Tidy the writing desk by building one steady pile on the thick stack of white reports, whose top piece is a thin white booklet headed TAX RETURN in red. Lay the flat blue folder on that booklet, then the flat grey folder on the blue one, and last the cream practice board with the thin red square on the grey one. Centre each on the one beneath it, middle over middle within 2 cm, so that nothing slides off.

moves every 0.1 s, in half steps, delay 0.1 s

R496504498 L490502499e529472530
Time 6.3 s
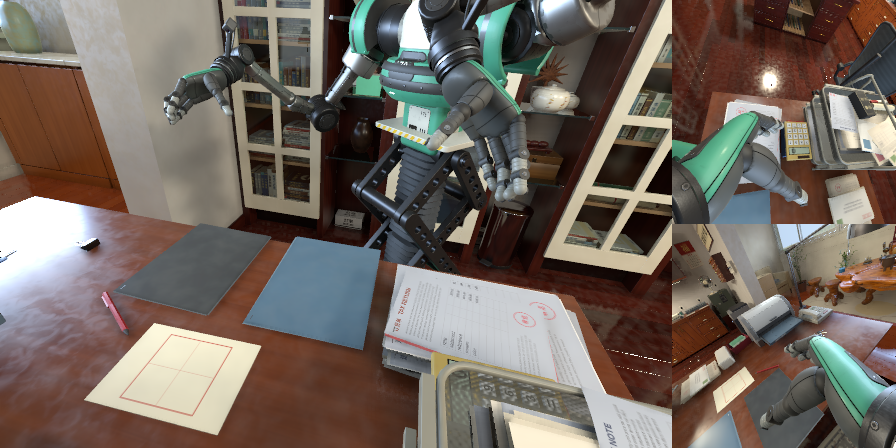C530 R425537429528557423406499465096t515488623i521606624m504606625r487607622l472604602e484555523 L543529339465562430409460509096t515512623i521394624m504394625r488393622l472396602e603462357

R495510499 L491508496e522462534
R493526500e511524526 L487528498500498496500e525502520
R494544497501500497500e506540531 L485554497503500494500e522532510
R493554495e508548530 L484570496505500493500e517542506
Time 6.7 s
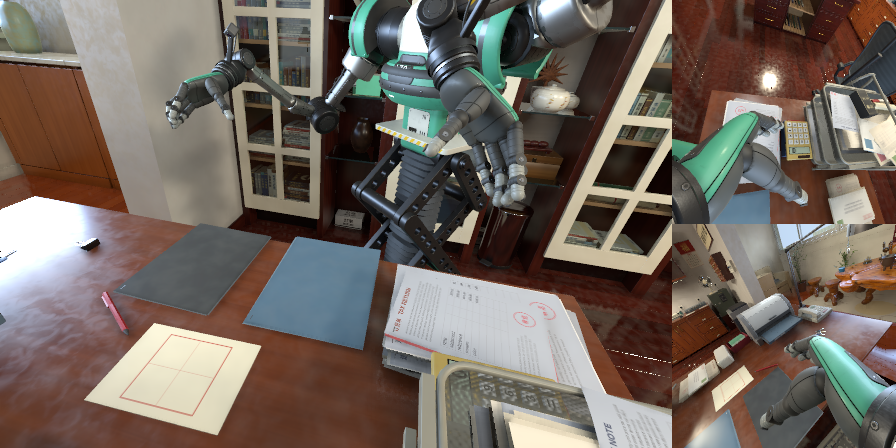C530 R426540429528557423406499465096t515488623i521606624m504606625r487607622l472604602e484557523 L543532339466562429409460509096t515512623i521394624m504394625r488393622l472396602e602461358

R494554497e511550531 L484576496503500494500e514542504
R496548498e509548532 L484570496501500495500e514540504
R497536499e504544530 L485554497501500495500e521536509
R497518499498500501500e499534526 L487530498e532524516
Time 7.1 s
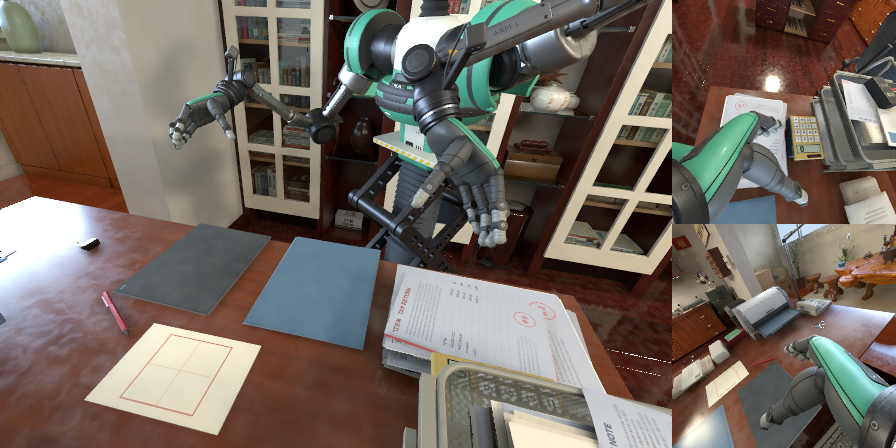C530 R425551429528557423406500465096t515488623i521606624m504606625r487607622l472604602e482566526 L541548338469566431407464508096t515512623i521394624m504394625r488393622l472396602e597472355

hold
L490502499500500500500
R496500500
hold
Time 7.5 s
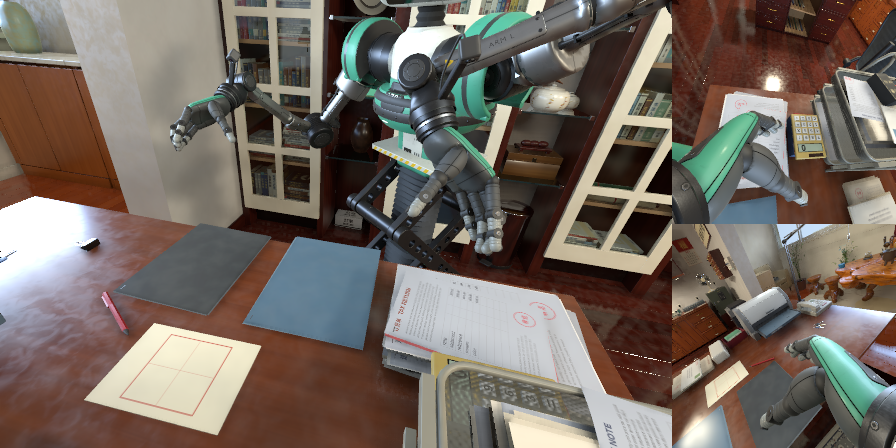C530 R425552429528557422406499465096t515488623i521606624m504606625r487607622l472604602e480570526 L541549337469566431407465508096t515512623i521394624m504394625r488393622l472396602e597477355

hold
Rt505503501i500503499m500501500
Rt534524501i501513494m500508499r500503499
R496504498t557554489i503522488m500522494r499512496l498504497 L491504501
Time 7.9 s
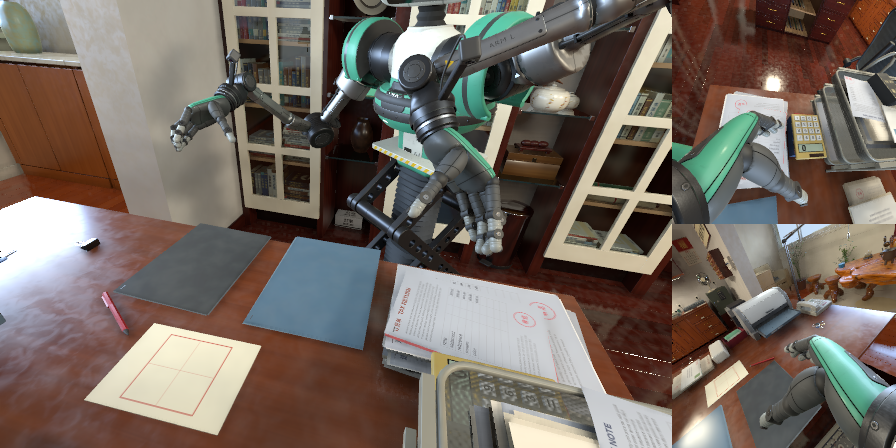C530 R425552429528557423406499465096t518490624i521607624m504607625r487607622l472604602e480570527 L541550337470566431407465508096t515512623i521394624m504394625r488393622l472396602e597477355

Rt553580469i505532477m500535486r497525488l494507495
Rt515588454i504524481m500532484r496528484l491513489
Rt485566461m501521487r497519486l490516486
Ri501504495m501512489r498510491l494511489
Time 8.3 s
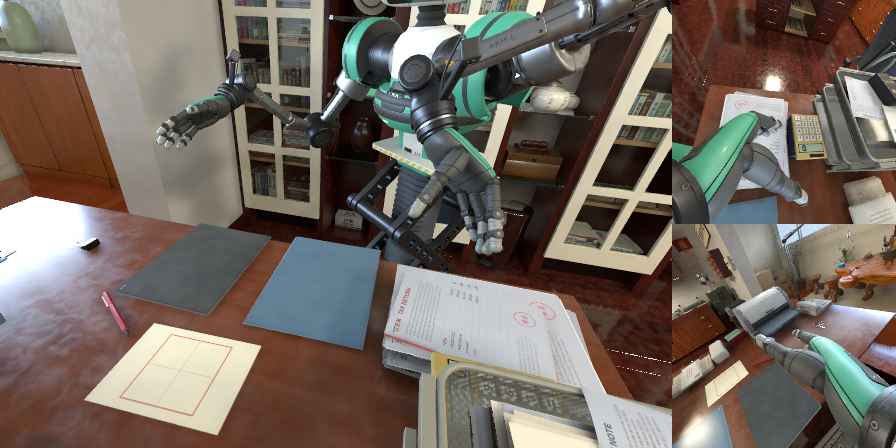C530 R425552429528557423406499465046t577581588i526639602m504645611r484635608l466612597e480570527 L541550338470566431407465508096t515512623i521394624m504394625r488393622l472396602e597477355

Rt489511493i501503496r499507493l497506493
Rt493504498i501503496r499506493l499503496
R512516481506492506500t496503499l498505494
R540534454516480516500t496502500i500501499l499504495
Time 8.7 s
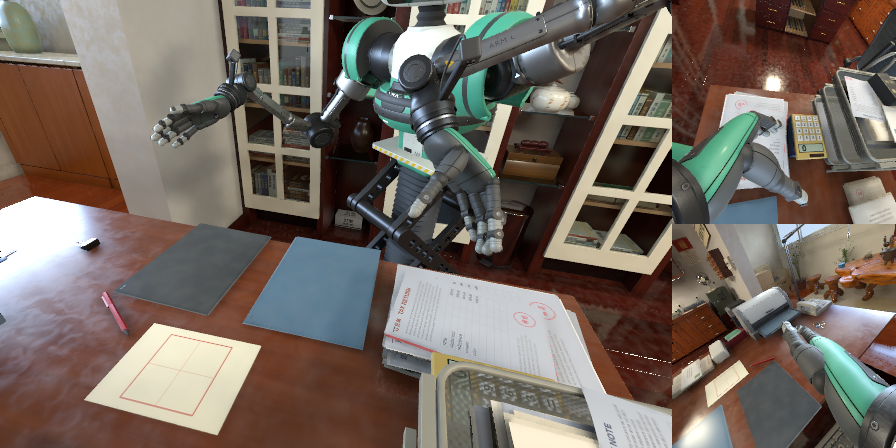C530 R426552429528557423406498465031t558603575i527643597m505653602r483643599l461619590e480570527 L541550338470566431407465508096t515512623i521394624m504394625r488393622l472396602e597477355

R560546433524472521500t499501500l499503496
R567550424525468523500
R567552424525468523500r500500501
R566554427525468523500
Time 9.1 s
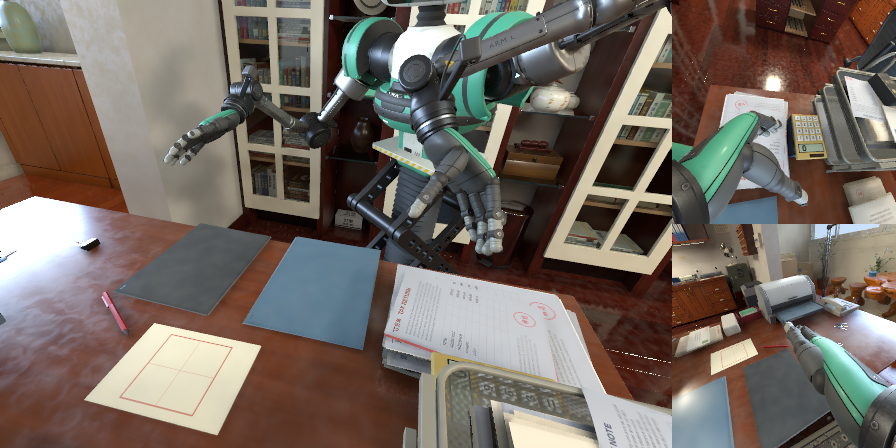C530 R440562415533574441417492444030t556604575i527644597m505653602r482644597l461620589e478569522 L541550338470566431407465508096t515512623i521394624m504394625r488393622l472396602e597477355

R569552428525468523500t501500500
R571552427526468524500
R570552425524468525500t499500500
R570552425523468524500t497501500r500500499
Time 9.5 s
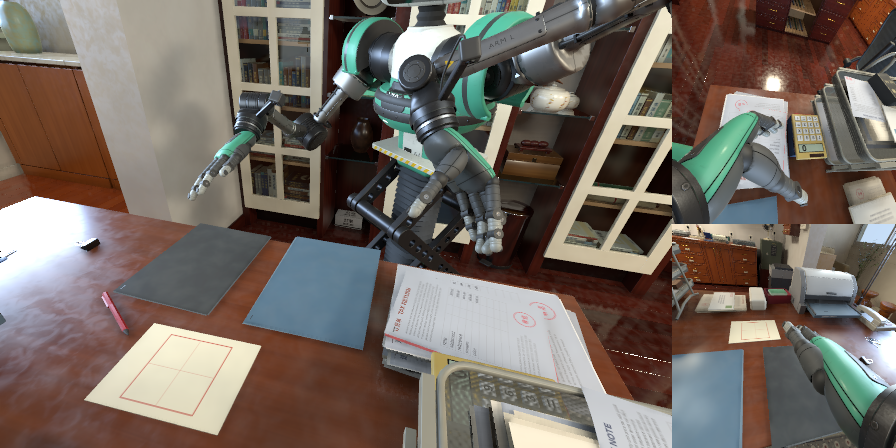C530 R455574400530589465435492425030t557603574i527644597m505653602r483644598l461620589e474568510 L541550338470566431407465508096t515512623i521394624m504394625r488393622l472396602e597477355

R571552427525468523500
R572554426526468524500t499501500
R572554426524468525500t501500500r500501500
R572554426524468525500
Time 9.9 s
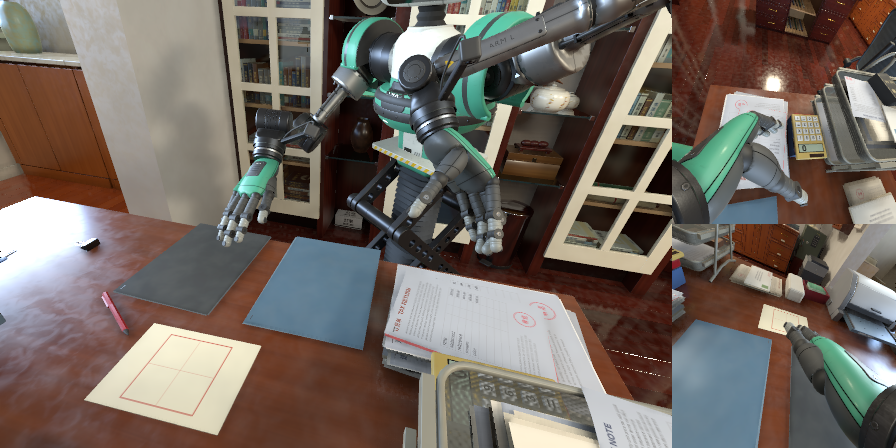C530 R471585386520597489456499410029t555604575i527644597m505653602r483644597l461620589e474565493 L541550338470566431407465508096t515512623i521394624m504394625r488393622l472396602e597477355

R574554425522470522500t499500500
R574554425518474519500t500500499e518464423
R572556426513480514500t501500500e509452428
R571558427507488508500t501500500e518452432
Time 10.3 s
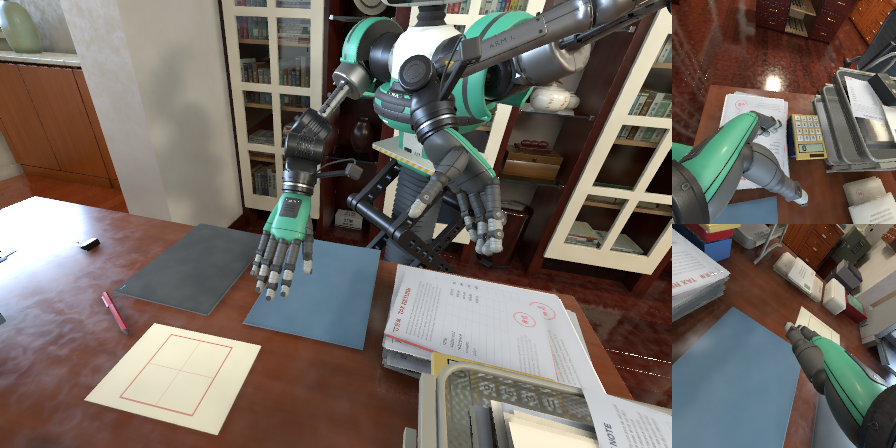C530 R487597371505600508476509403029t555604574i527644597m505653602r482645597l461620589e478558473 L541550338470566431407465508096t515512623i521394624m504394625r488393622l472396602e597477355

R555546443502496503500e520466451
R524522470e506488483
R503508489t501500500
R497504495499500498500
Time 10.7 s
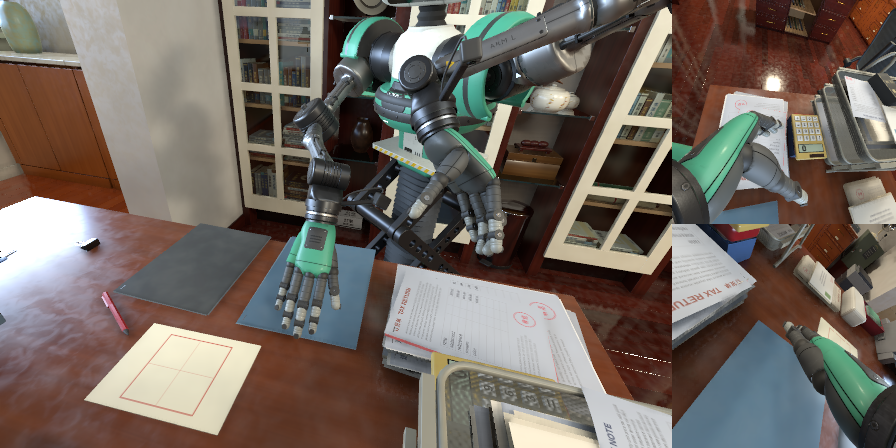C530 R496604362502599511479511403030t556604574i527644597m505653602r482645597l461620589e483549461 L541550337470566431407465508096t515512623i521394624m504394625r488393622l472396602e597477355

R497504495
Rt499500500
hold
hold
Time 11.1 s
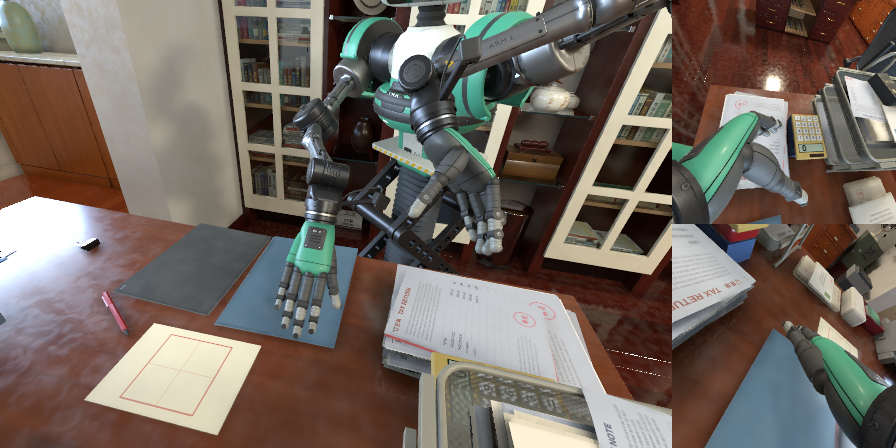C530 R496603362502599510479511403030t558603574i527644597m505653602r482645597l461620588e482550461 L541550338470566431407465508096t515512623i521394624m504394625r488393622l472396602e597477355

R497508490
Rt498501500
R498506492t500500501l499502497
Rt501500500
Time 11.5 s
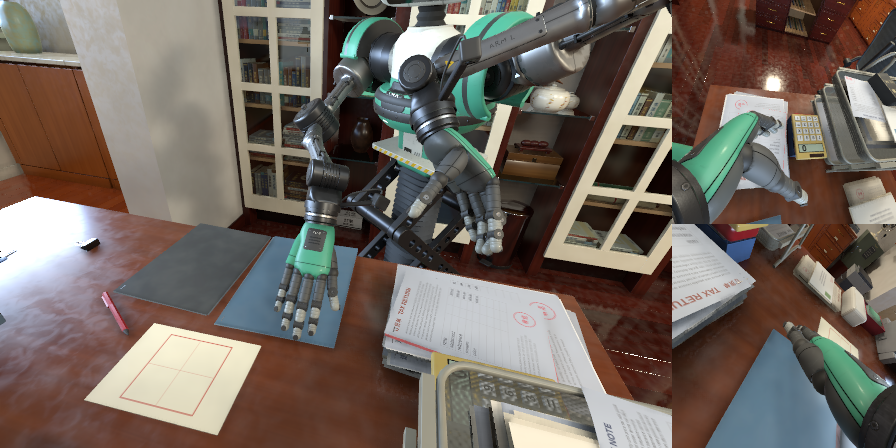C530 R496604362502599510479511403029t555604574i527644597m505653602r482645597l461620588e483550461 L541550338470566431407465508096t515512623i521394624m504394625r488393622l472396602e597477355

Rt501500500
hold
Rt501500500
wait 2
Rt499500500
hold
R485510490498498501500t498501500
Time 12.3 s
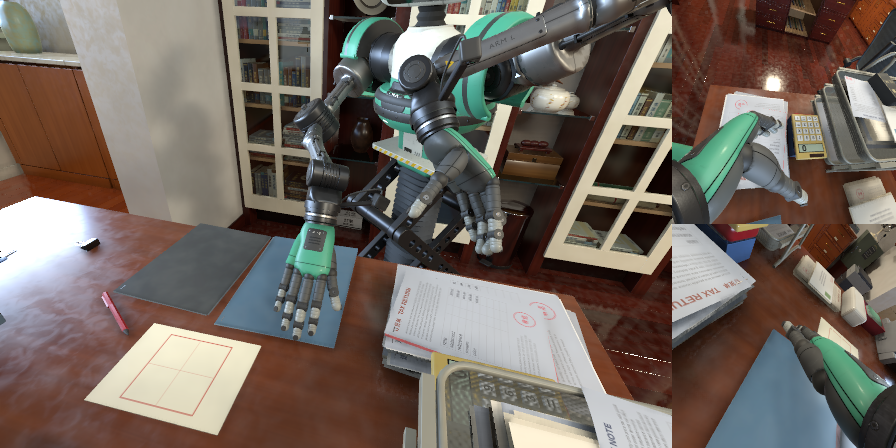C530 R496604361502599510479510403030t558603574i527644597m505653602r482645597l460620589e483550461 L541550338470566431407465508096t515512623i521394624m504394625r488393622l472396602e597477355

R460520486494496501500e470490515
R453534486491496501500t498501500e464484514
R470548488e477490509
R491554489498498501500t501500500e490496503
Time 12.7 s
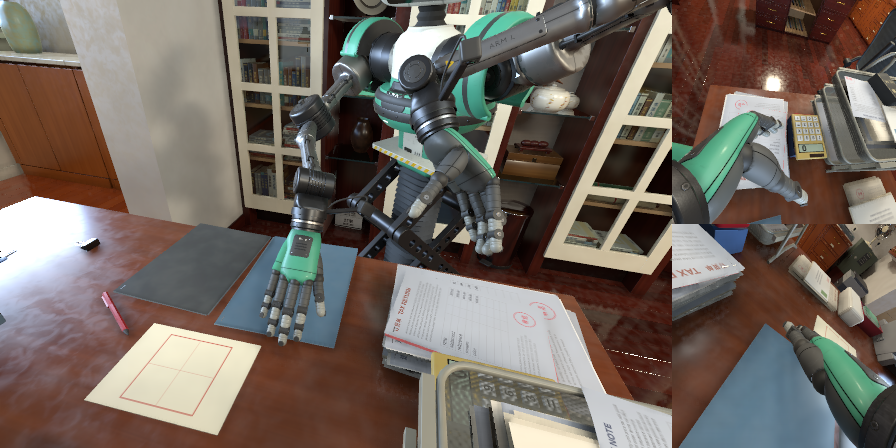C530 R489608360501600506481506402029t556604574i527644597m505653602r482645597l460620589e480547461 L541550338470566431407465508096t515512623i521394624m504394625r488393622l472396602e597477355

R498556492t500500501e498502504 L490504499
R500542500504500500500e492504509
R501524522514500496500t501499500m500497503r500499501e477504520
R503508545525500495500t500500499m501494507r500498502e462500527
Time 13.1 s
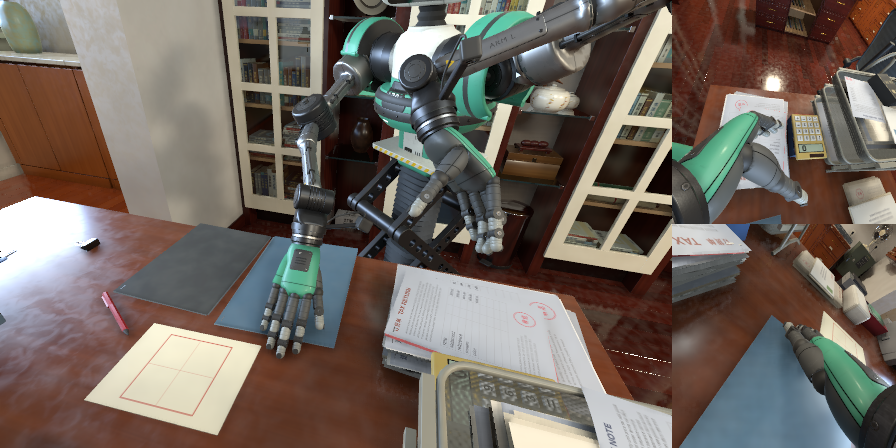C530 R489615360500600504481504402034t555604575i526646594m504659594r482647595l460620588e481547460 L542550338469566431407465508096t515512623i521394624m504394625r488393622l472396602e597476355

R508496565535500493500m501492511e457492530
R508496562535500493500t499501500m501491512r500496504e465490523
R503506537i500496505m501489514
Ri500495505m501489514r500496505
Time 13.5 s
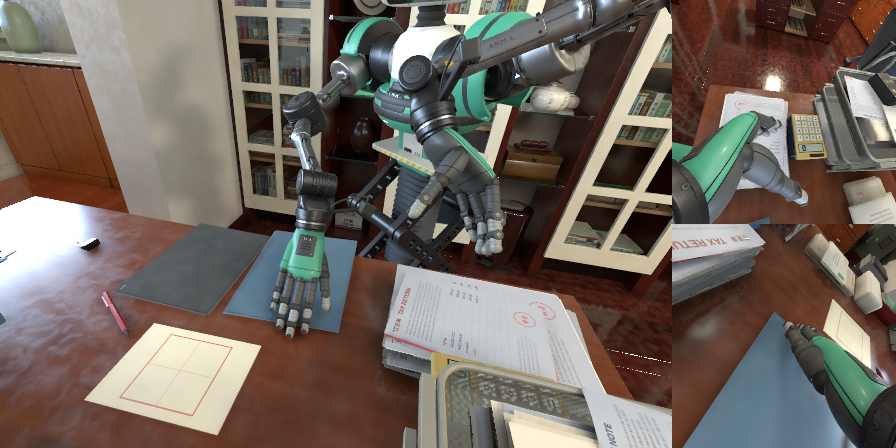C530 R492611372503598519482519403035t556604574i527646593m504661592r482647594l460620588e475546465 L541550338470566431407465508096t515512623i521394624m504394625r488393622l472396602e597477355

Ri500495505m500488515r500497504
Rt501499500i500495506m500487516r501497504
R495514499i500496505m501486517r501496505
R493504483t500499500i500496505m501485518r501495505
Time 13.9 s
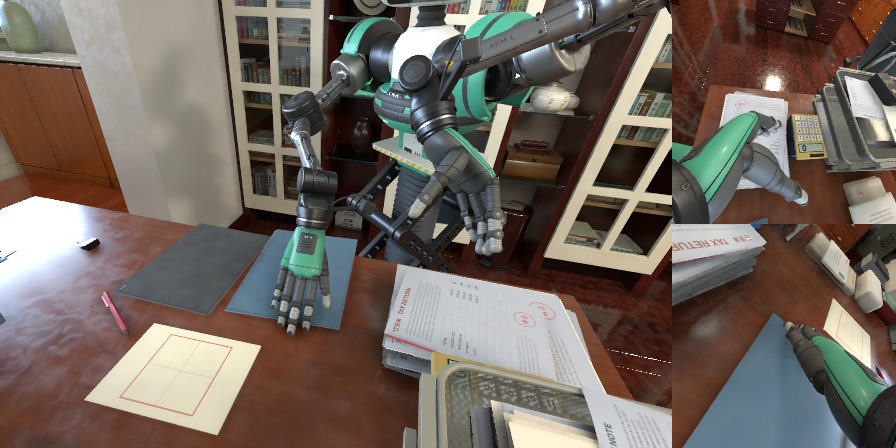C530 R492611372503598519482519404033t556604574i527645595m504660594r482646596l460621588e474546465 L541550338470566431407465508096t515512623i521394624m504394625r488393622l472396602e597477355

R491486473t499500500i500496505m500487516
R490458476t500501500i500498502m500486515
R480448486508502498500t499501500i500502498m499489511r500502498l500502497e472454496
R453464495496502500500t500501500m500500499r500503497e452460521
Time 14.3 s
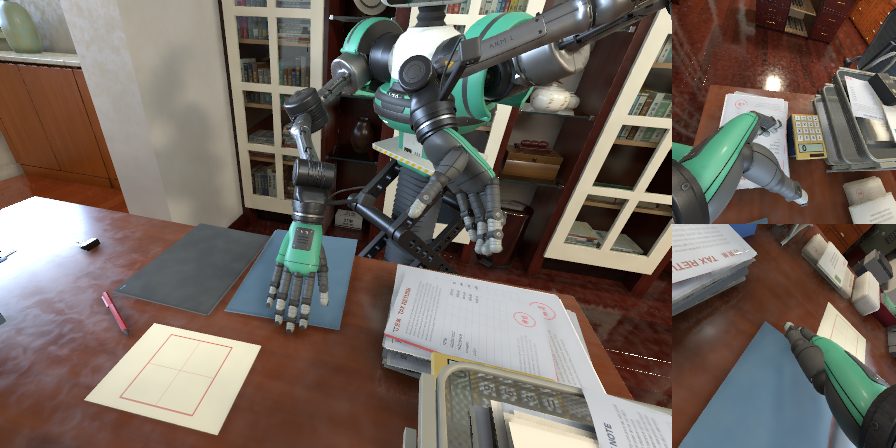C530 R490604368504598522482522404024t556604574i527640601m505645611r483641601l460621588e476543461 L541550337470566431407465508096t515512623i521394624m504394625r488393622l472396602e597477355

R426492504488502503500i500503497m500508491e446484543
R411510506483502503500m500510490e449502555
R401518504479502503500t501499500e451506563
R395516503479502503500t500499500m500502497
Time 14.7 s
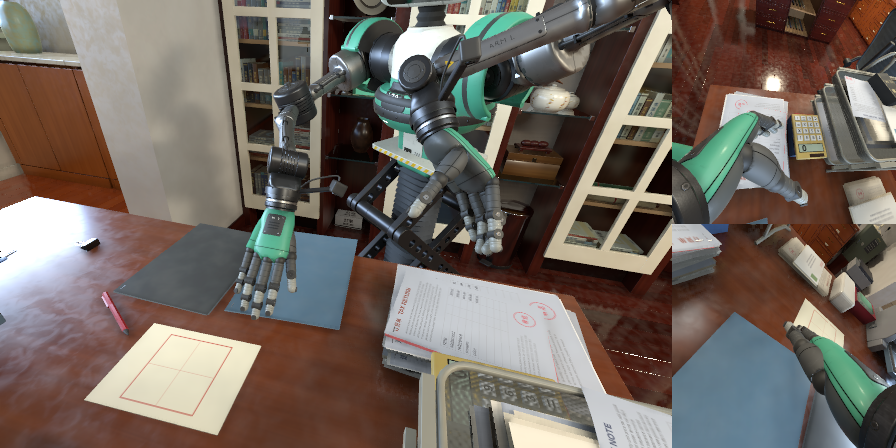C530 R474602370501599511479511403029t555604574i527644597m505653603r483644598l461620588e468540467 L541550338470566431407465508096t515512623i521394624m504394625r488393622l472396602e597477355

R394512504479502503500m500501498
R396512505477502504500m500500499
R396516505477502504500t500501500
R396530505479502503500t499501500
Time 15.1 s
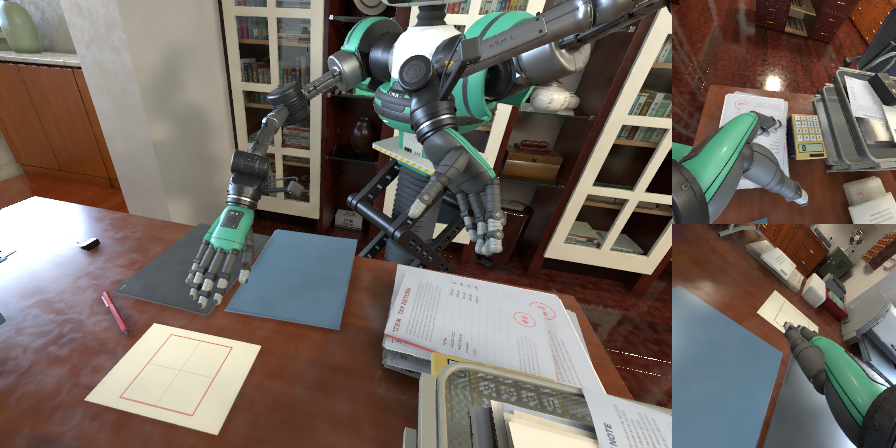C530 R452603372498600494477493403030t555603574i527644597m505653602r483644598l461620588e463542476 L541550338470566431407465508096t515512623i521394624m504394625r488393622l472396602e597477355

R397542502483502503500t500501500
R400552498490502503500
R411546494495500503500
R444530491t501499500
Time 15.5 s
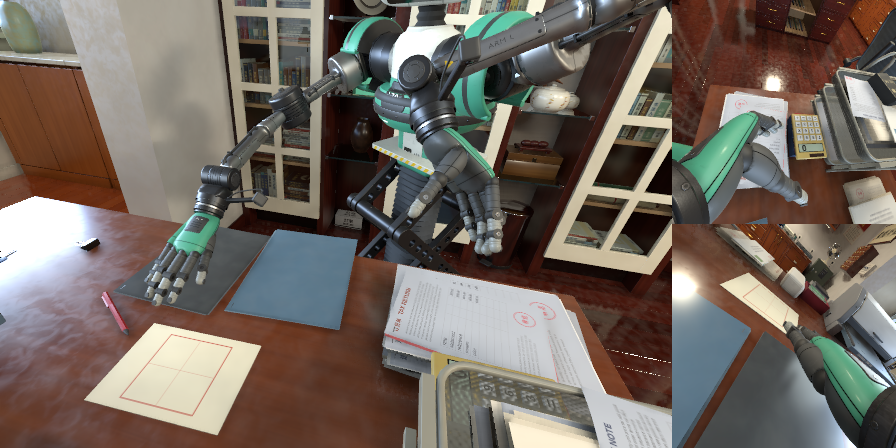C530 R432611374495598483475482405029t556604574i527644597m505653602r483644598l461620588e463544477 L541550338470566431407465508096t515512623i521394624m504394625r488393622l472396602e597476355

R472518488500496504500t499500501
R481512488501496506500t500500501
hold
hold
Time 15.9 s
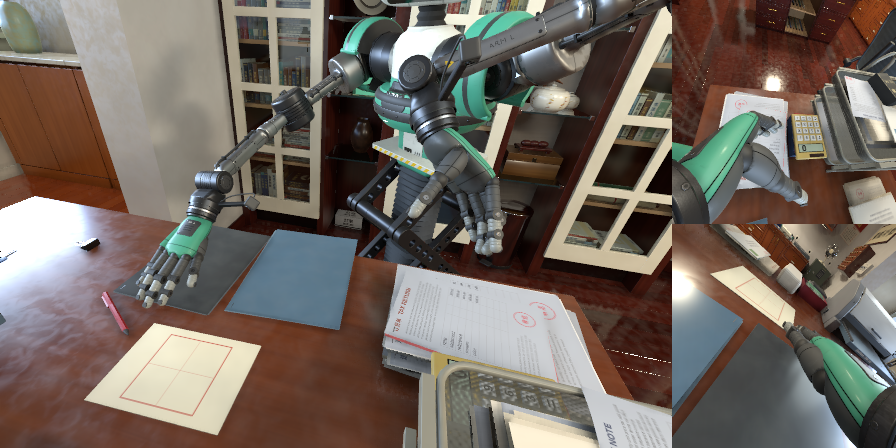C530 R429612374494598482475481405030t556604575i527644597m505653602r483644598l461621588e466545475 L541550338470566431407465508096t515512623i521394624m504394625r488393622l472396602e597476355

Rt499500500
hold
R492504486511498498500
R504498486520498495500
R497514488520498495500
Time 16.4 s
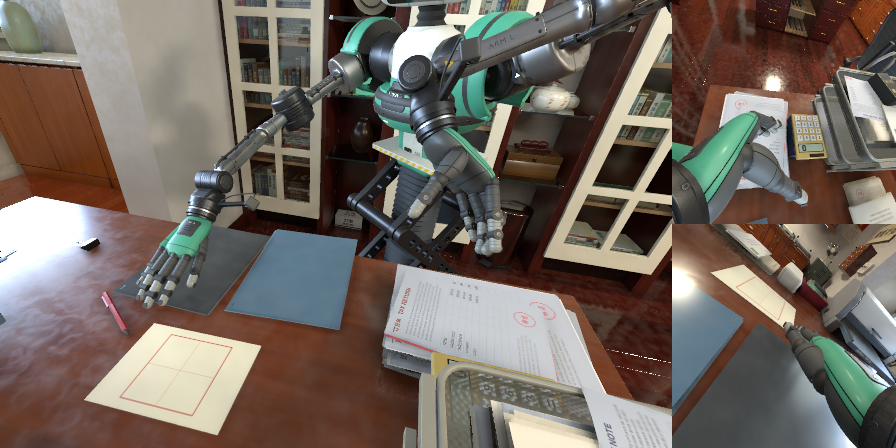C530 R430612374495599484475484405030t555604575i527644597m505653602r483644598l461621588e466544474 L541550338470566431407465508096t515512623i521394624m504394625r488393622l472396602e597477355

R486536487517500497500
R479550484513502499500
R478552483509502499500
R474540499511502498500m500499502
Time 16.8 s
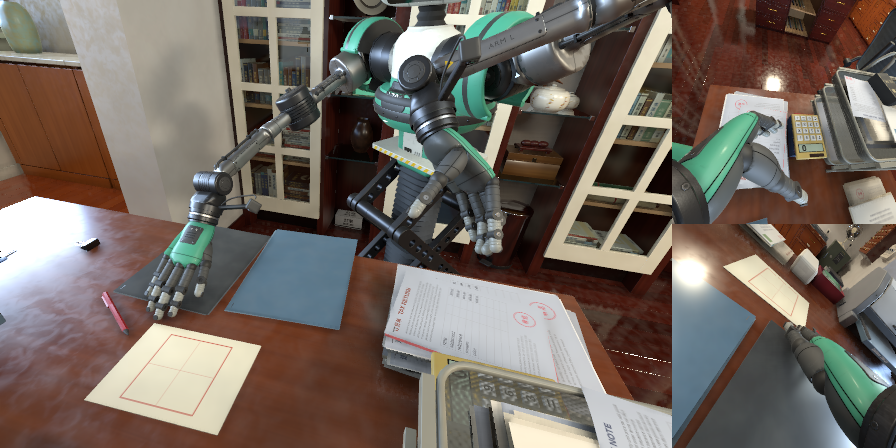C530 R433616375498600496476496403031t555604575i527644597m505655600r483644598l461621588e471542466 L541550338470566431407465508096t515512623i521394624m504394625r488393622l472396602e597477355

R473532518519502496500m499496506
R477524536524502493500i499497504m498493509r499499502e435492570
R491518552523500491500i499495506m498493510r498496505
R507514560524498490500i498494508m497492511r498496505
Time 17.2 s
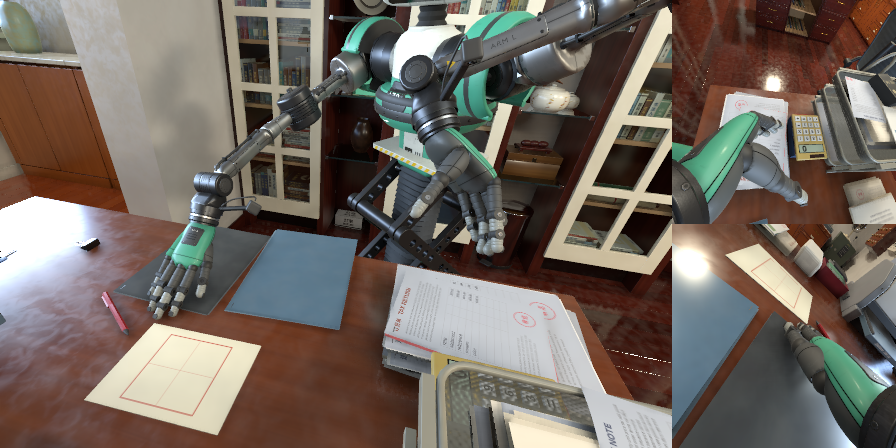C530 R432617379497600501475500403036t555604575i528648591m506661592r483649593l461621588e469542469 L542550337470566431407465508096t515512623i521394624m504394625r488393622l472396602e597477355

R510514566524498490500i499493509m499491513r499494507 L488502500
R505518548i499492509m500489514
R498522524517500493500i500492509m500488515r501494507
Ri500492508m501487515r501494507
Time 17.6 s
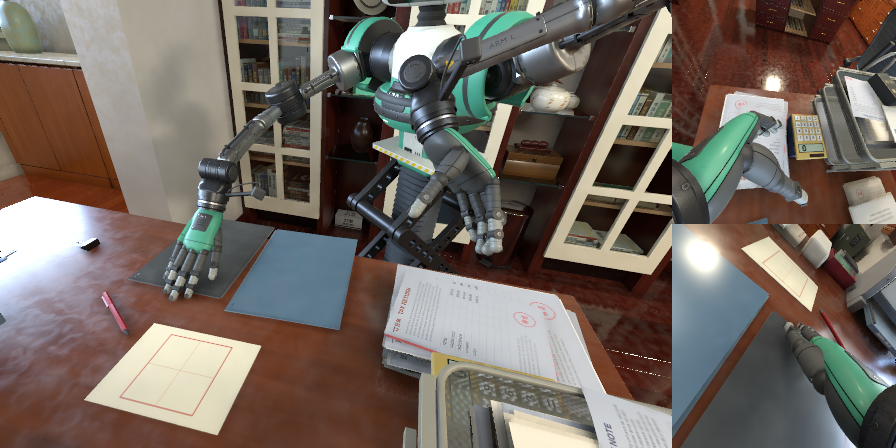C530 R434614390500600508477507403035t555604575i526646593m503660593r481647594l461621588e459542482 L541550338469566431407465508096t515512623i521394624m504394625r488393622l472396602e597477355

Rm501488514r501494507 L487504498
R495530507i501494507m501487514
R493520495i501493507m502487514
R487506478m502486514r501496505
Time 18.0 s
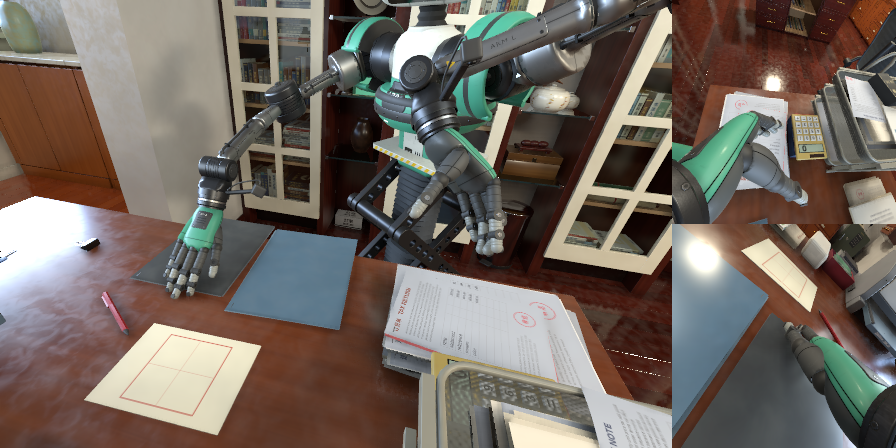C530 R434613390500600507477507403032t555604575i526643597m503657597r481645598l461621588e459541483 L542550338469566431407465508096t515512623i521394624m504394625r488393622l472396602e597477355

R489478477515502494500i500496504m501487512
R492448486i499500500r501502498
R487420505511506496500i500504496r500503496l500499500e453442546
R483406526507512496500i500505495m500507493r500504496e444436567
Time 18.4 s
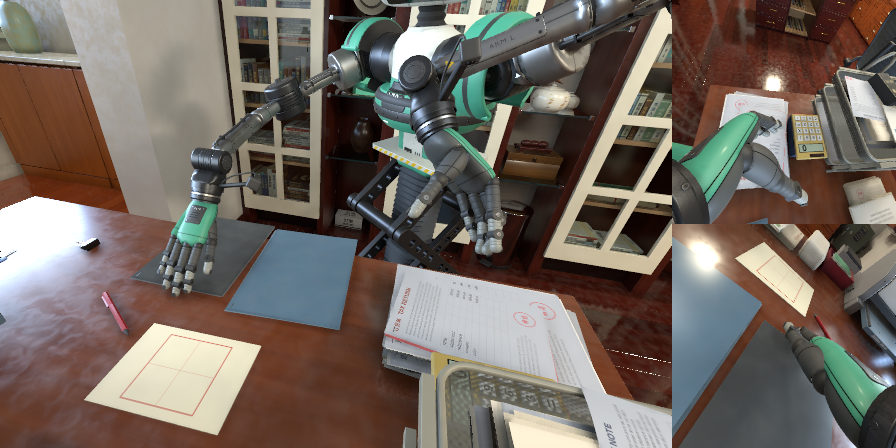C530 R434606387502599512476512404022t555604575i527638603m505643612r483641602l461621587e459538479 L541550337470566431407465508096t515512623i521394624m504394625r488393622l472396602e597477355

R482408541507516496500m500510491
R481408546506518494500i500503497r500501499l499504495
R479408547506520494500m500504496r500500499
R478408545504520495500r500501499l499504495
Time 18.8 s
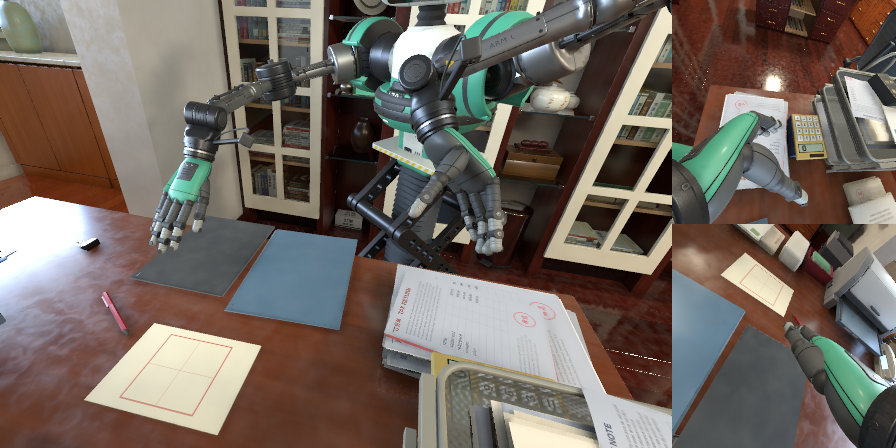C530 R431585396506599515466516407029t555604575i527643597m505652603r482645598l461619590e451528489 L541550338470566431407465508096t515512623i521394624m504394625r488393622l472396602e597477355

R480408544504520495500r500500499e474442571
R479408547504520495500e477438569
R477422555506522494500
R474438563506526494500
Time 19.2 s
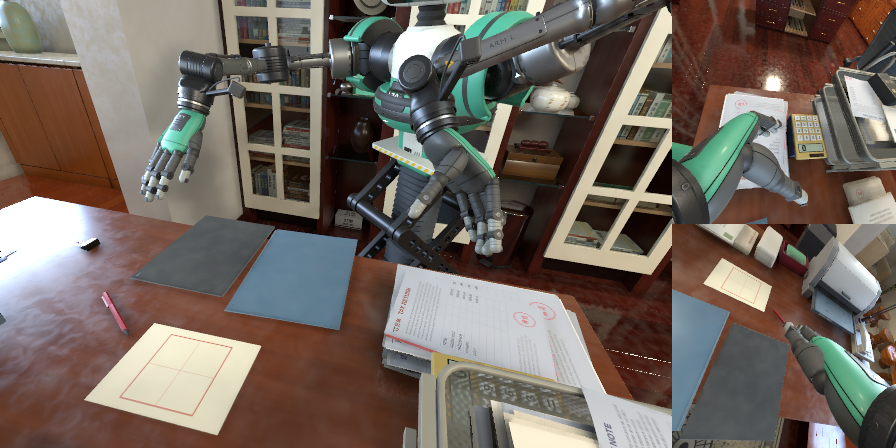C530 R428564406510598515453519414030t555604575i527644596m505653602r482645597l461620588e447518499 L541550337470566431407465508096t515512623i521394624m504394625r488393622l472396602e597477355

R468462576506532494500
R463486591508536493500
R461498599508538493500
R462502601508540493500
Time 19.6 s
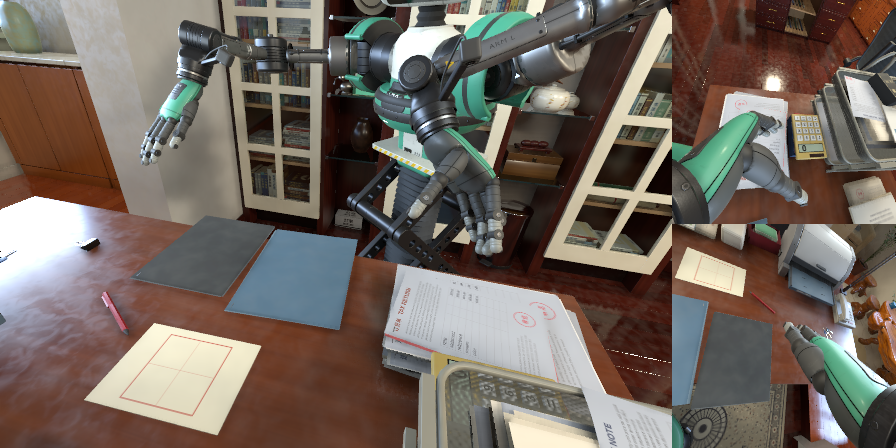C530 R423555424518597516435524428030t555604575i527644596m505653602r482645597l461620588e445514512 L541550337470566431407465508096t515512623i521394624m504394625r488393622l472396602e597477355

R461510599508540493500e513482599
R462520598508538493500
R465534595508534493500
R465546592506530494500
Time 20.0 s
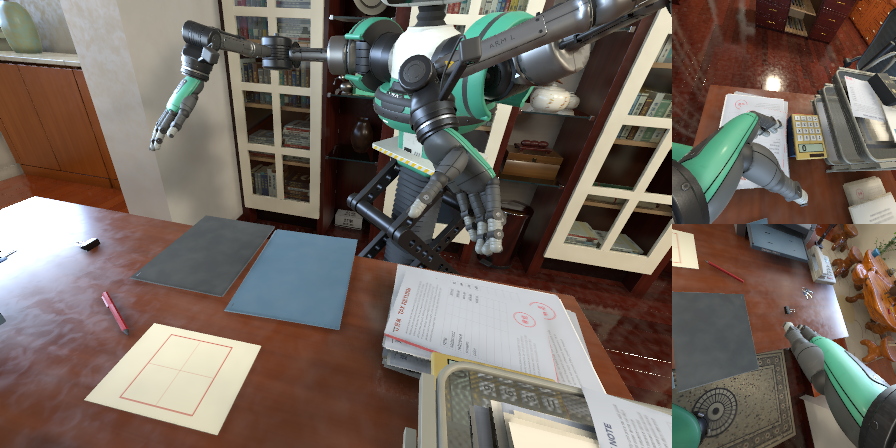C530 R416556446527595514418530451030t555604575i527644596m505653602r482645597l461620588e447513527 L541550338470566431407465508096t515512623i521394624m504394625r488393622l472396602e597477355

R464550590504520495500
R465548587502512496500
R476534558
R489516520
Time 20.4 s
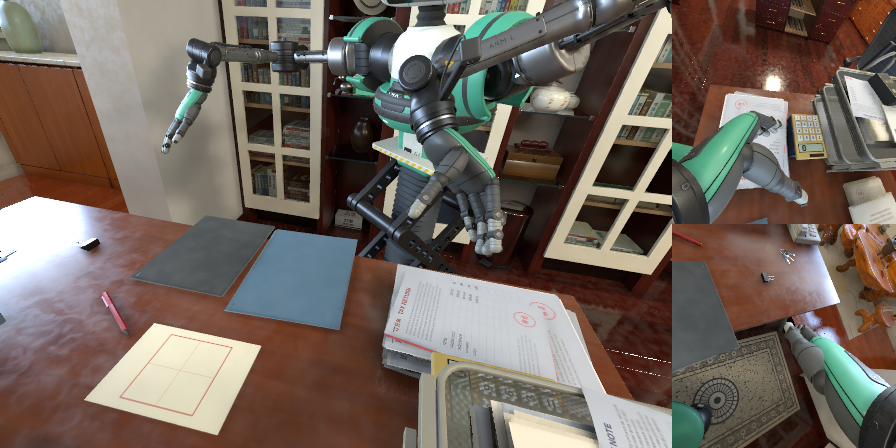C530 R410566467532594512412534467030t555604575i527644596m505653602r482645597l461621588e451516540 L541550338470566431407465508096t515512623i521394624m504394625r488393622l472396602e597477355

hold
hold
hold
hold
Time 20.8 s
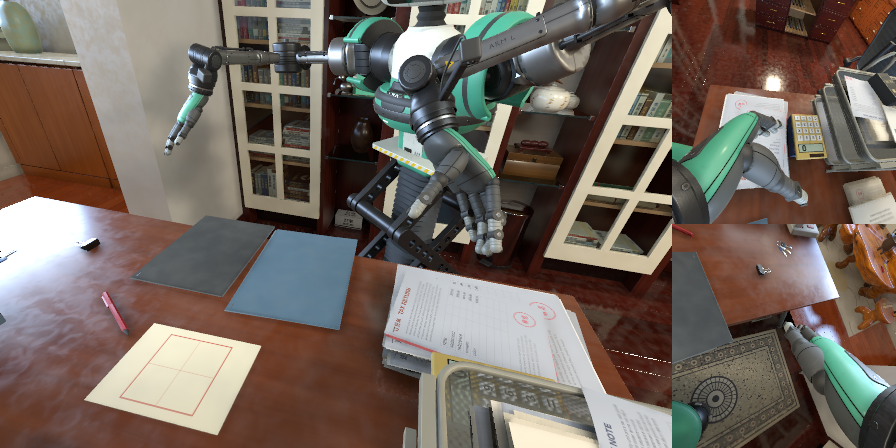C530 R409567469532594513412535467030t555604575i527644596m505653602r482645597l461621588e452516542 L541550337470566431407465508096t515512623i521394624m504394625r488393622l472396602e597477355

R493502500
R490502499
R490502499
hold
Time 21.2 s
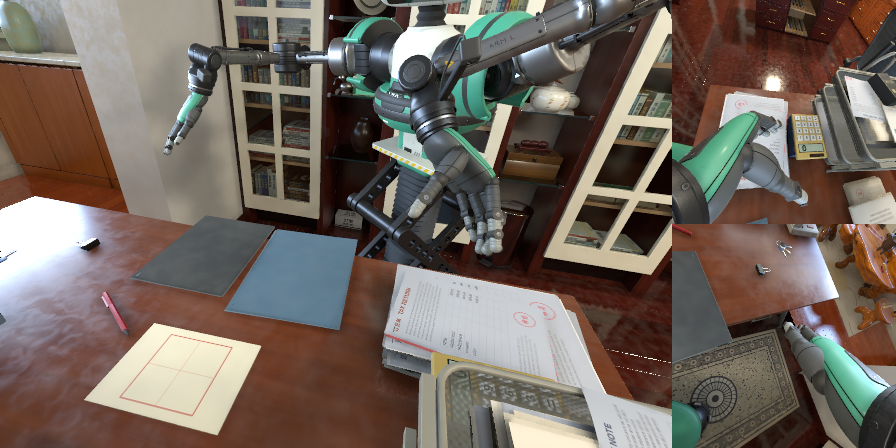C530 R409567470532594513412534467030t555604575i527644596m505653602r482645597l461621588e452516542 L541550338470566431407465508096t515512623i521394624m504394625r488393622l472396602e597477355

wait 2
L490504499500498500500
L492506498502494503500
L493510500503490510500
L494512501504486514500
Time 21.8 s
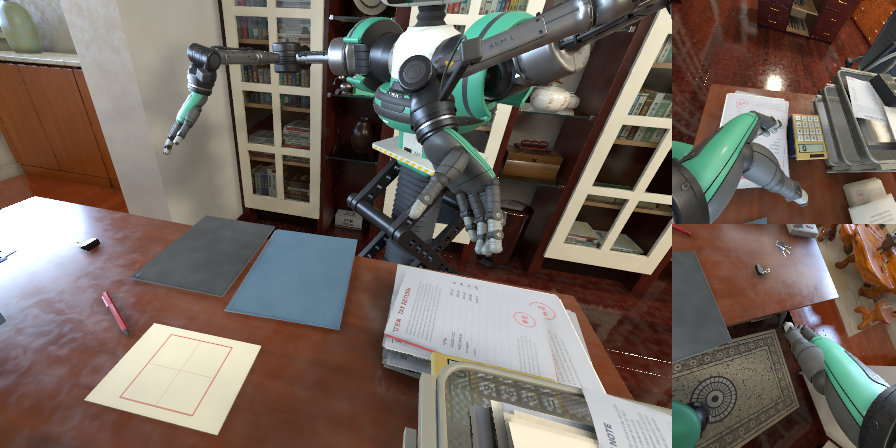C530 R408567470532594513412534467030t555604575i527644596m505653602r482645597l461621588e452516542 L542550337470566431407464505096t515512623i521394624m504394625r488393622l472396602e597477354

L492516502506482518500e552518514
L489522504508476521500e552526509
L483526507511474526500e550536510
L488534507509474523500e564584502
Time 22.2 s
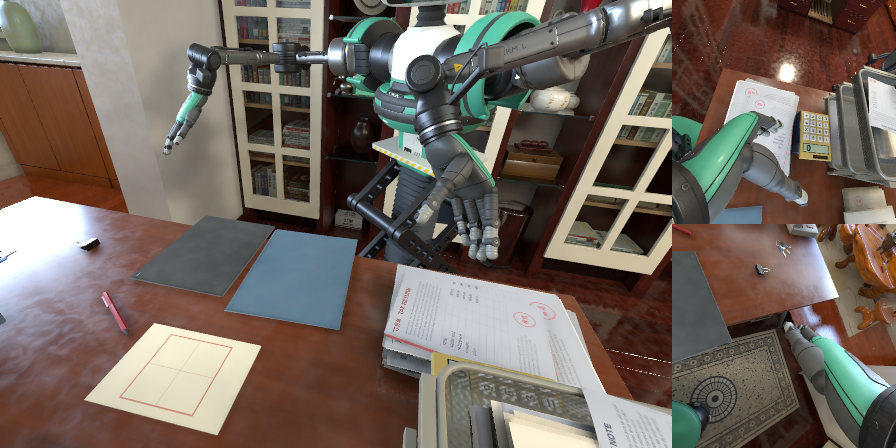C530 R408567470532594513412534467030t555604575i527644596m505653602r482645597l460621588e452516542 L543553338471565430413451491096t515512623i521394624m504394625r488393622l472396602e602484353

L469532518513470530500e548602500
Rl500499500 L448534530518468536500e521548504
L446534534519466533500e507494505
L443532540520468530500e507480505
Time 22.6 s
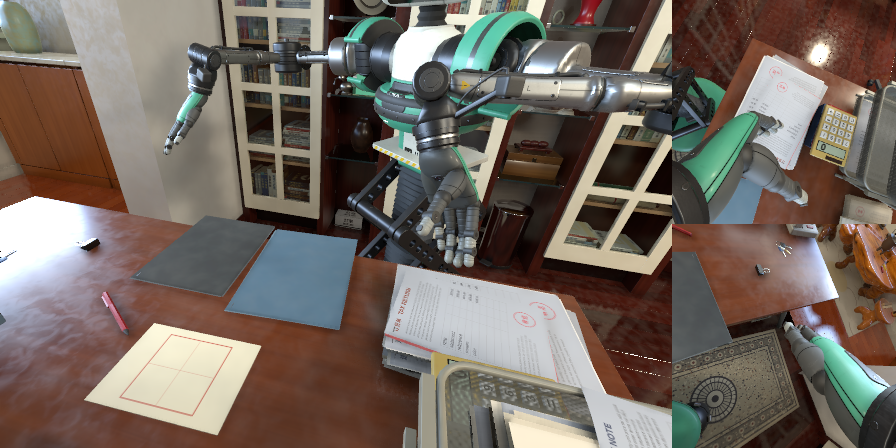C530 R409567470532594513412534467030t555604575i527644596m505653602r482645597l461621588e452516542 L540560342473567431431437466096t515512623i521394624m504394625r488393622l472396602e608511351

Rl499504495 L436530549519472528500e499492498
L430528559521476525500e487502494
Re517482537 L423518566521478525500e476504491
L418510573521482520500e463508489
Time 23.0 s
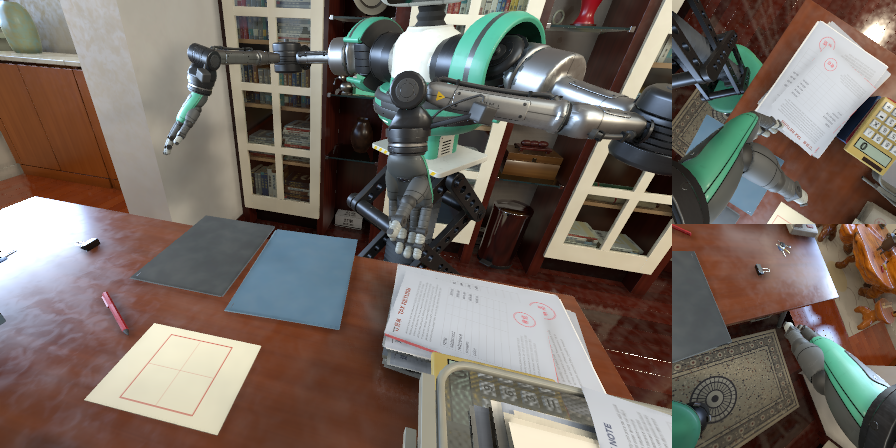C530 R408567470532594513412534467030t555604575i527644596m505653602r482645597l461620589e452516542 L528566354474572436454432443096t515512623i521394624m504394625r488393622l472396602e600521348

L416500579519486517500e449502488
L421494583514490513500e437494488
L426490584509492511500e429486490
L434486582505494509500e425478495
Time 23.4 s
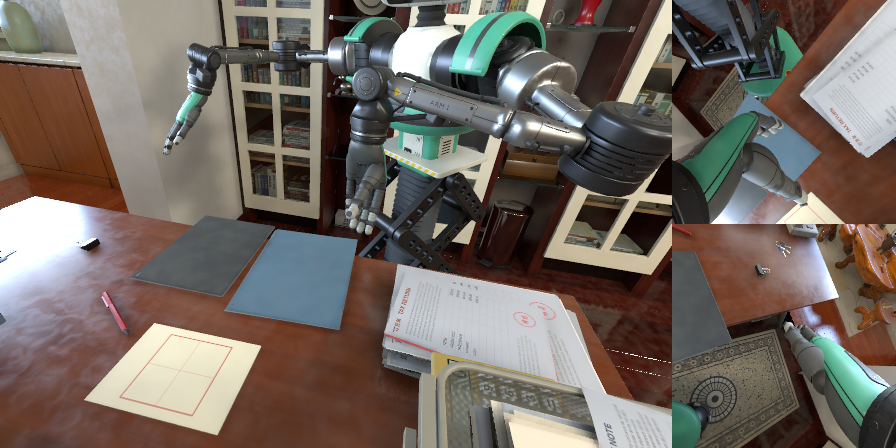C530 R408567470532594513412534467030t555604575i527644596m505653602r482645597l461621588e452515542 L511567372472577442470436430096t515512623i521394624m504394625r488393622l472396602e582527346

L444484579500496504500e420466498
L454482573495496503500e419452501
L463484563488496503500e421444507
L471486554485496502500e426440513
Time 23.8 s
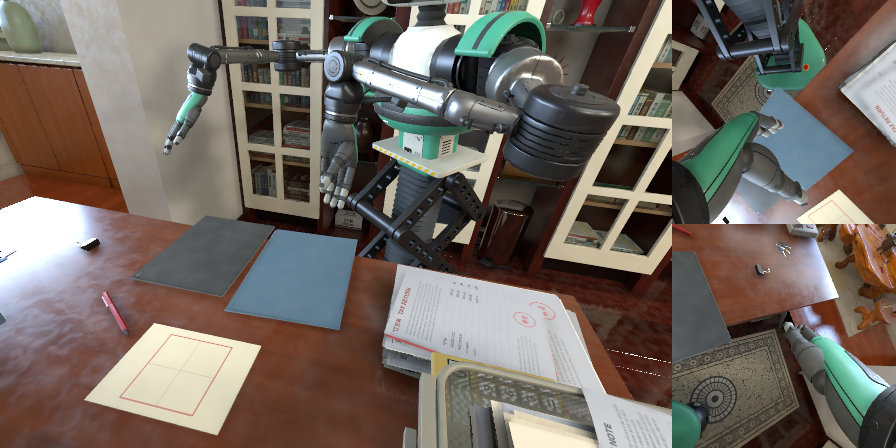C530 R408567470532594513412534467030t555604575i527644596m505653602r482645597l460621588e452515542 L500563389472575440475434429096t515512623i521394624m504394625r488393622l472396602e561521346

L477486544483494503500e434434518
L482490533480494502500e440432521
L485492522480494502500e448432526
L490494515480494502500e459438524
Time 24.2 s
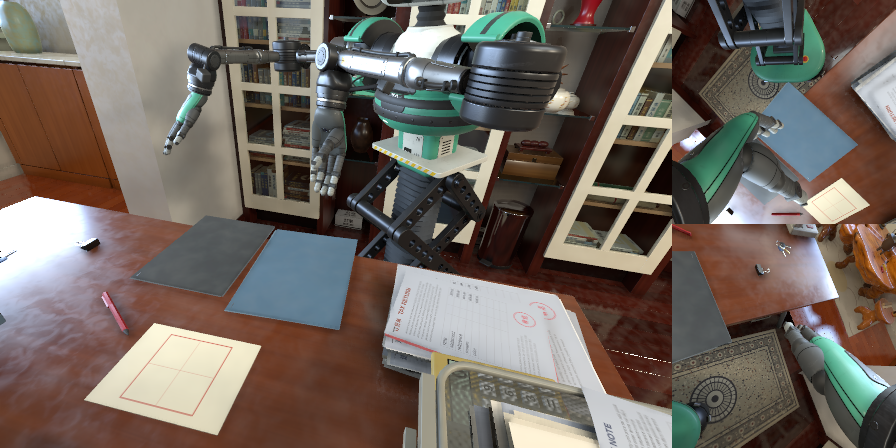C530 R408567470532594513412534467030t555604575i527644596m505653602r482645597l460621588e452515542 L495559399474565429480424438096t515512623i521394624m504394625r488393622l472396602e545509350

L492494509481492504500e466440525
L493496504484494505500e475442524
L494496501486494504500e480454521
L494498501490496503500e485466518
